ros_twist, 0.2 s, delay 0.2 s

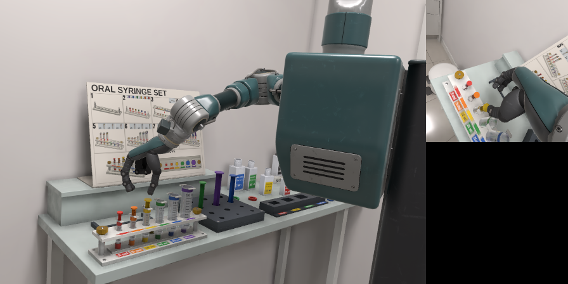R 491 -9 151, 0 2 -100, 97 25 1, 39, tips 14 20 124, 24 74 125, 7 74 125, -10 40 66, -21 39 60. Base. Camera -87 645 411, 50 -85 -15, -85 -52 10

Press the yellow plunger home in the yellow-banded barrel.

twist: {linear: {x: 0.004, y: -0.001, z: 0.002}, angular: {x: 0.00, y: 0.00, z: 0.00}}
gripper: {position: 0.040}
thumb: {thumb_x: 0.000, thumb_y: 0.000, thumb_z: 0.000}
index: {index_x: 0.000, index_y: 0.000, index_z: 0.000}
middle: {middle_x: 0.000, middle_y: 0.000, middle_z: 0.000}
ring: {ring_x: 0.000, ring_y: 0.000, ring_z: 0.000}
little: {little_x: 0.000, little_y: 0.000, little_z: 0.000}
cmd_vel: {linear: {x: 0.000, y: 0.000}, angular: {z: 0.00}}
